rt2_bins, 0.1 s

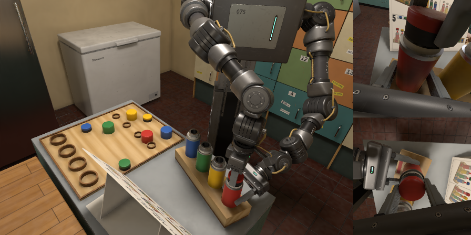R 628 -57 947, 0 0 -100, 91 -42 0, 50. L 627 -55 854, 51 -77 -37, -83 -55 0, 60. Base. Camera 1185 -211 1550, -82 -7 -57, -11 99 3

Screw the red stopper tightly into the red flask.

0 128 128 128 128 128 108 162 128 128 128 128 128 128 140 128 128 128
